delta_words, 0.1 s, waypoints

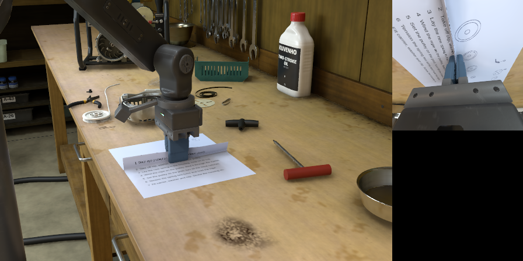R -41 365 845, -1 100 2, -41 -2 91, 2. Camera 379, 0 35 94, 100 1 0

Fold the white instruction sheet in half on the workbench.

R left 2 up 60 away 5 tipaway 16 tipleft 7 close 2
